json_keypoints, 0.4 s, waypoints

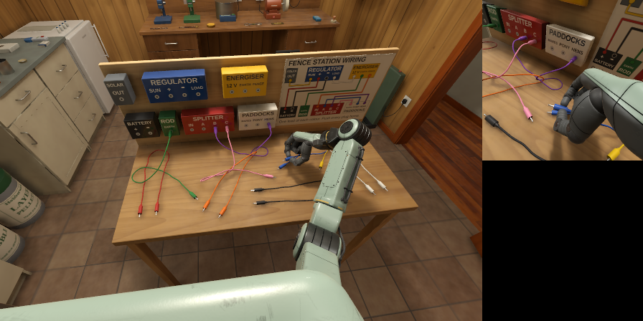R 292 613 65, -40 -8 -91, -20 98 0, 0, tips 23 41 128, 25 67 130, 8 54 77, -13 51 69. Base. Head 83 48. Camera 40 78 682, 8 66 -74, 99 -12 0
{"arm": {"points": [339.9, 622.7, 174.5, 294.5, 602.9, 64.7, 290.4, 622.8, 64.7], "thumb": [22.8, 41.1, 128.2], "index": [24.9, 67.0, 130.4], "middle": [8.3, 53.9, 77.2], "ring": [-13.3, 51.0, 69.0]}, "base": [0.0, 0.0, 0.000], "head": [1.452, 0.839]}

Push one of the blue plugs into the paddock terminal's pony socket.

{"arm": {"points": [327.5, 632.1, 190.3, 278.9, 622.1, 80.6, 279.4, 642.1, 80.4], "thumb": [23.8, 47.6, 125.2], "index": [25.9, 60.2, 127.4], "middle": [8.3, 54.0, 75.9], "ring": [-13.3, 51.5, 67.9]}}
